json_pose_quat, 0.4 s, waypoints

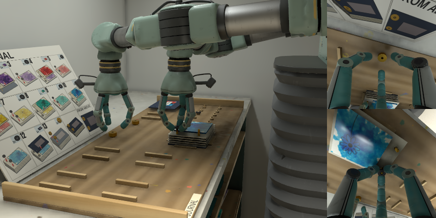R 454 54 61, 1 0 -100, 0 100 0, 14, tips 0 -14 146, 12 7 145, -14 8 146. L 651 56 50, 0 0 -100, 72 -69 0, 48, tips 0 32 147, 27 -16 147, -28 -16 147. Base. Camera 201 937 325, 31 -92 -23, -95 -32 0
{"right": {"position": [0.454, 0.054, 0.061], "rotation": [0.003, -0.002, 1.000, 0.001], "gripper": 0.014, "thumb": [0.000, -0.014, 0.146], "index": [0.012, 0.007, 0.145], "middle": [-0.014, 0.008, 0.146]}, "left": {"position": [0.651, 0.056, 0.050], "rotation": [0.000, -0.920, -0.391, -0.001], "gripper": 0.048, "thumb": [0.000, 0.032, 0.147], "index": [0.027, -0.016, 0.147], "middle": [-0.028, -0.016, 0.147]}, "base": [0.000, 0.000, 0.000]}

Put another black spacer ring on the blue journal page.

{"right": {"position": [0.454, 0.055, 0.056], "rotation": [0.002, -0.002, 1.000, 0.001], "gripper": 0.000, "thumb": [0.000, -0.010, 0.144], "index": [0.007, 0.005, 0.143], "middle": [-0.008, 0.005, 0.143]}, "left": {"rotation": [0.001, -0.920, -0.391, -0.002], "thumb": [0.000, 0.033, 0.147]}}
